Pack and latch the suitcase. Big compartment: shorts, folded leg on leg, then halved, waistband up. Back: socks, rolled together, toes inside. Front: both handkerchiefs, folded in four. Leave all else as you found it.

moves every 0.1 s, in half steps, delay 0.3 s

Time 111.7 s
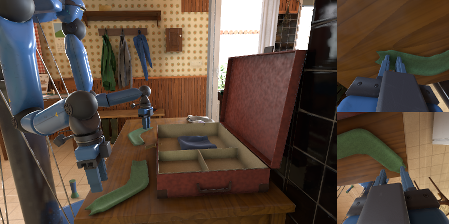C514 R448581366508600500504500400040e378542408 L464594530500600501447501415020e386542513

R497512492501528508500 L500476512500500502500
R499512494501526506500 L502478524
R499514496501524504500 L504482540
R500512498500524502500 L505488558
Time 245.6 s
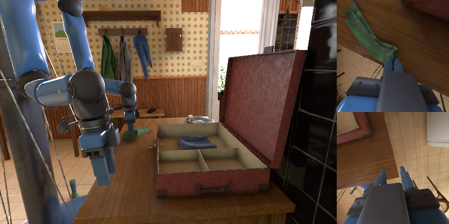C514 R458569355509600500500500400040e390513406 L450581477494596527518527406008e390512510

Re500508500
L500500500
hold
hold
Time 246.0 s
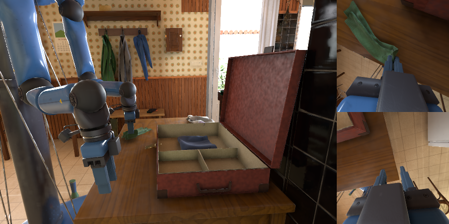C514 R458574355509600500500500400040e390518406 L450581477494596527518527406008e390517510

L500502500494500499500
L498504502485498496500
L497504505477496495500
L496504503473496494500
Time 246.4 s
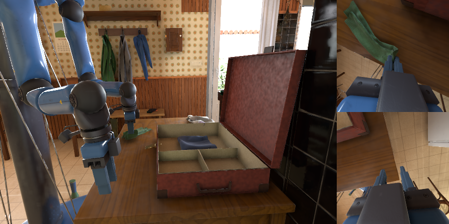C514 R458574355509600500500500400040e390518406 L450581477494596526518527405008e390517510

L498504502470496492500
L498504502470496492500
L498504502471496494500
L498502502471494494500
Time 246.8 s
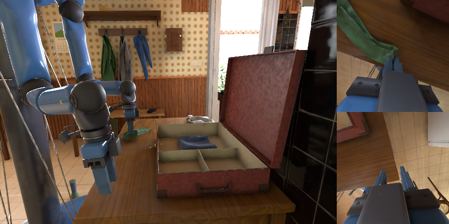C514 R458574355509600500500500400040e390518406 L450582477498600509521509403008e384519515

L498500502472494492500
L499502504472496492500
L497504507470498492500
L497506509470500492500
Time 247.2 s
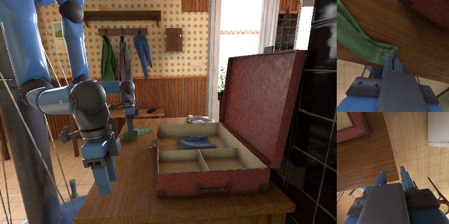C514 R458574355509600500500500400040e390518406 L449582478503599486525486404008e376519521

L498506510470500492500
L498506510470498492500
L496506511472500492500
L498506510472500492500
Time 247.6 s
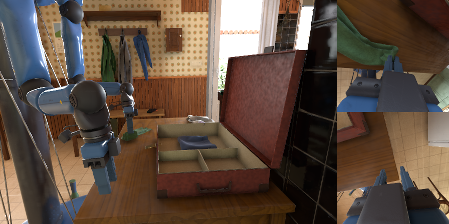C514 R458574355509600500500500400040e390518406 L449583480509593465525464410008e368519524

L498506510470500492500
L496504511470500490500
L496506513472500490500
L495510517472500492500
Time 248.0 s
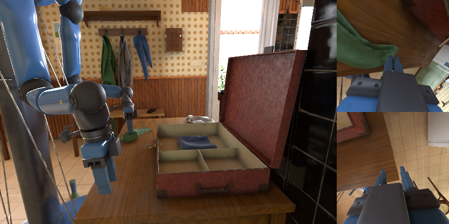C514 R458574355509600500500500400040e390518406 L448585482514583446522444420008e362518523

L495510519470500492500
L497510519472498492500
L495510519479498493500
L493510521485500496500
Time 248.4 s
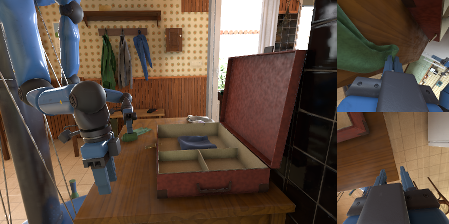C514 R458574355509600500500500400040e390518406 L447586486519567429518426435008e361518521

L495508519491502497500
L496506515496500499500
L497504507498500500500
hold
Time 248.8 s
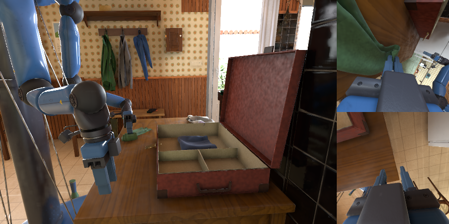C514 R458574355509600500500500400040e390518406 L446589490523555420514416447008e364519519

hold
hold
hold
hold
hold
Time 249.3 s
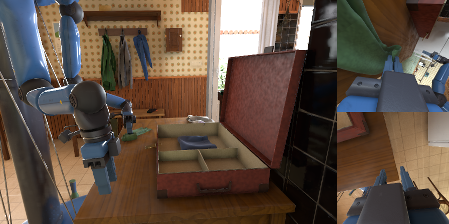C514 R458574355509600500500500400040e390518406 L446589491523554419514416448008e365519519

L500498500500500500515
hold
L500498498
L500496498
L500496498
L500496498
L500496498
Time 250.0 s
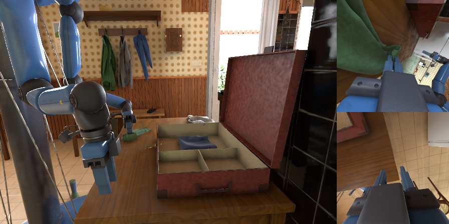C514 R458574355509600500500500400040e390518406 L446589491523554419514416448014e365519519

hold
hold
L499498504
L497498509
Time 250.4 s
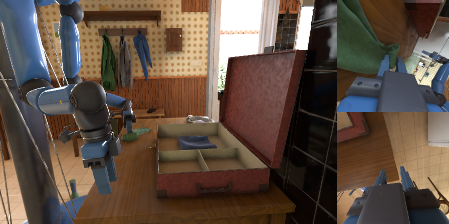C514 R458574355509600500500500400040e390518406 L446588491523554419514416448023e364519518

L498498514
L497498517
L497498517
L494500515
L494500515
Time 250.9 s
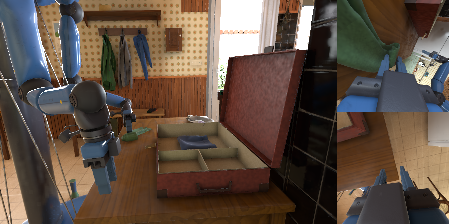C514 R458574355509600500500500400040e390518406 L445588493523554419514416448023e364519518

L494498515
L498498512
L499500508
hold
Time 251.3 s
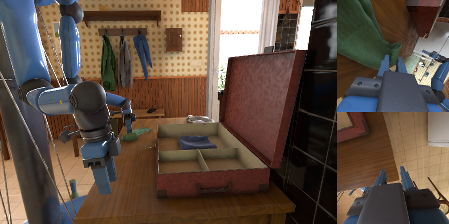C514 R458574355509600500500500400040e390518406 L444588496523554419514416448023e365519517

hold
hold
L500494498509500503510
L499490496517500505500
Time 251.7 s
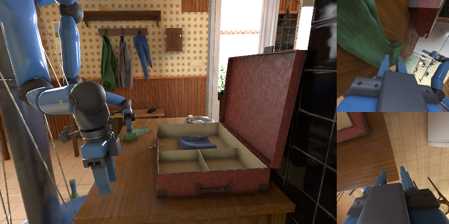C514 R458574355509600500500500400040e390518406 L444587498523554419514416448023e365519517

L499488494525500506500
L499484494530500508500
L499482496532500509500
L502482498532500509500
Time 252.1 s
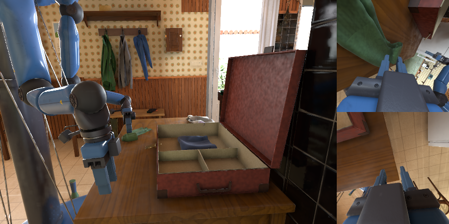C514 R458574355509600500500500400040e390518406 L444586498521561424516421441024e363518517

L499482496532500509500
L499482496534500509500
L503488491534500509500
L504494485532500509500
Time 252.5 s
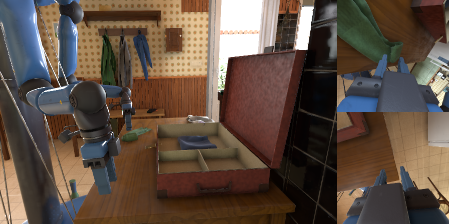C514 R458574355509600500500500400040e390518406 L444582496516579441521439424033e357518518

L505498483532500509500
L506498485532500509500
L504498485532502509500
L502498484532502509500
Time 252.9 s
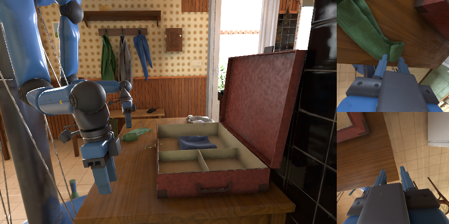C514 R458574355509600500500500400040e390518406 L444580494510593463525462411033e358518522

L503496483532500509500
L503496483534500509500
L503496483534500509500
L503496483532500509500
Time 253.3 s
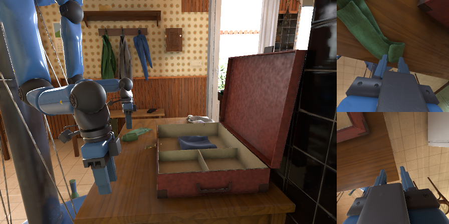C514 R458574355509600500500500400040e390518406 L445580490503599487526487404033e366519524

L503494483532500509500
L503496483532500509500
L504502485532500509500
L504510485532500511500
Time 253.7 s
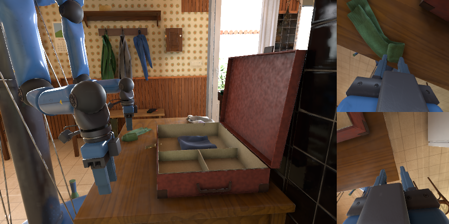C514 R458574355509600500500500400040e390518406 L446579487496599513527513405033e377519520

L504514485532500511500
L504514485534500509500
L502514486531500507500
L502516488532500509500
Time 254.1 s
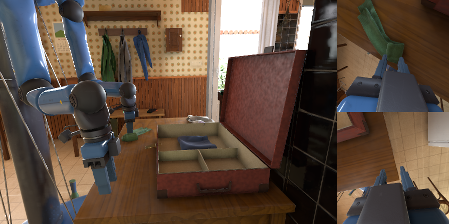C514 R458574355509600500500500400040e390518406 L447581483488592537525539411033e389518511

L502520490530500510500
L501522494528500508500
L498524500521500505500
L499524504513502504500
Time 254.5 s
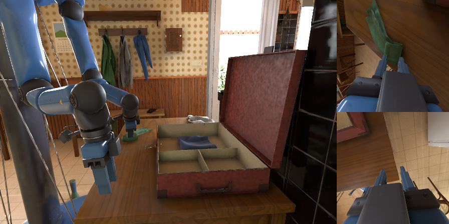C514 R458574355509600500500500400040e390518406 L448584480482579559521561424033e400513499

L497516505
L498506502500500500500
hold
hold
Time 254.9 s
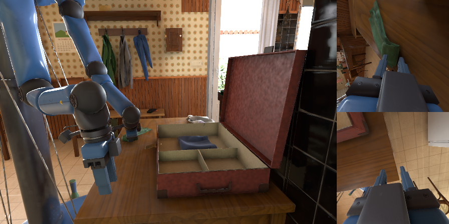C514 R458574355509600500500500400040e390518406 L448589480479569569518572433033e411504486

R500500500 L498502502
L499504506
L498504510
L496504513
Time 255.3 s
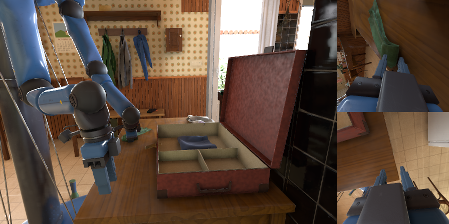C514 R458574355509600500500500400040e390518406 L448590480479569569518572433033e412503485

L496502513
L496500515
L496500513
L498502510
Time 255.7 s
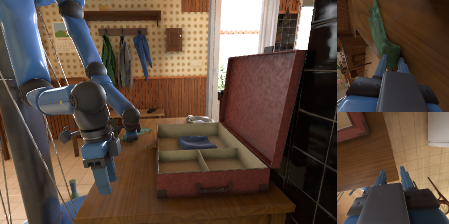C514 R458574355509600500500500400040e390518406 L447591482479570569518572433033e411505487

hold
hold
L499500504502500500468
hold
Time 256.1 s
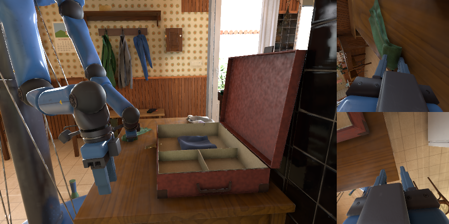C514 R458574355509600500500500400040e390518406 L447591484480570569518572433033e409507490

hold
hold
hold
hold
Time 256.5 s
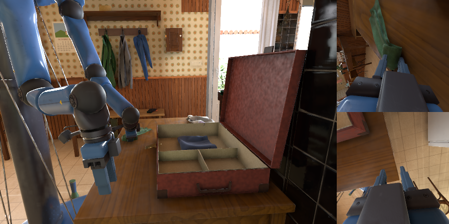C514 R458574355509600500500500400040e390518406 L446591485480569569518572433026e408507490

hold
hold
hold
L500500500498500500500
L500500502494500499500
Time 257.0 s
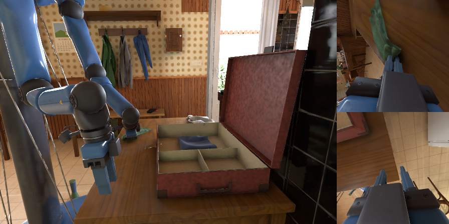C514 R458574355509600500500500400040e390518406 L446591485480569569518572433007e408507490

L499496504488502498500
L497492509481504495500
L498490510475504494500
L498492510473504494500
L499492508475504494500
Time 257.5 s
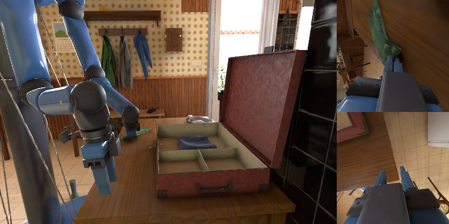C514 R458574355509600500500500400040e390518406 L447590485481573566518569429007e405510494

L499490506475504494500
L499490508475504494500
L499492506481504495500
L499494504487504496500
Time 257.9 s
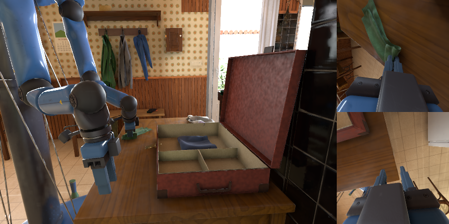C514 R458574355509600500500500400040e390518406 L446588487486585551519552417007e394516506

L498496502494502499500
hold
hold
L500500502494502499500
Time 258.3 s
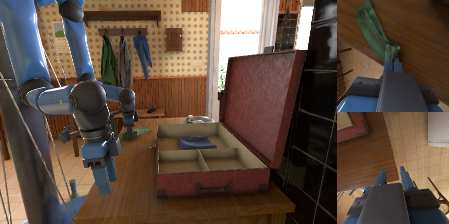C514 R458574355509600500500500400040e390518406 L446586488491592538518539410007e387518513

L499498504486504498500
L497496507480508499500
L497496509477510497500
L497496509475510498500
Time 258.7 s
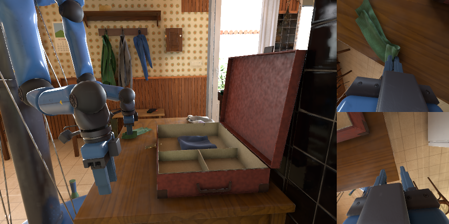C514 R458574355509600500500500400040e390518406 L446586488492593536518537409007e386518514

L497496507475510498500
L499496506475510498500
L499494506475510498500
L497494507475510498500
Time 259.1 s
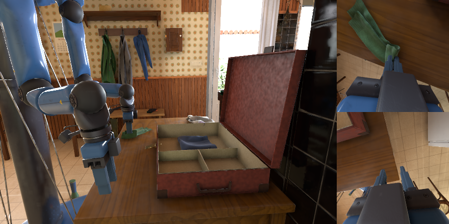C514 R458574355509600500500500400040e390518406 L445585490495598520512520403007e379519519

L497494507475508498500
L497494509475508498500
L497494509475510498500
L497498509478512499500
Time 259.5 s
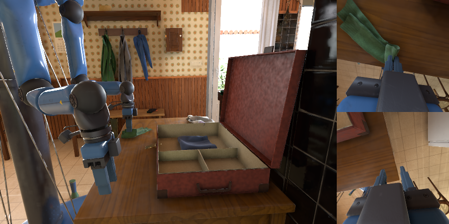C514 R458574355509600500500500400040e390518406 L445584492498600501504501400007e372519522

L499500506478512501500
L499500506478514503500
L501500508479514505500
L501500508479514505500
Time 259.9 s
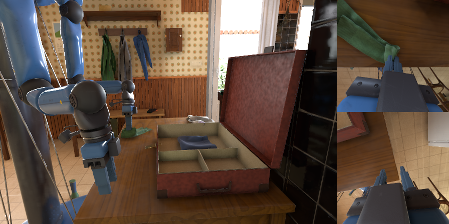C514 R458574355509600500500500400040e390518406 L444583494499599483497483402007e367519523

L499500508479514505500
L500500510478514503500
L500502510479516505500
L501500508479516505500
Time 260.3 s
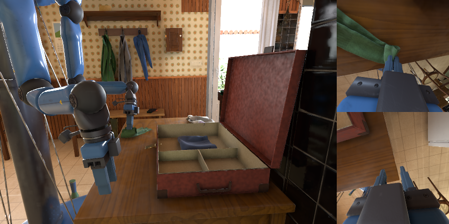C514 R458574355509600500500500400040e390518406 L444583495493594467488466407006e369519522

L501500508479514505500
L500500510479514505500
L500498510478514503500
L499498508484510502500
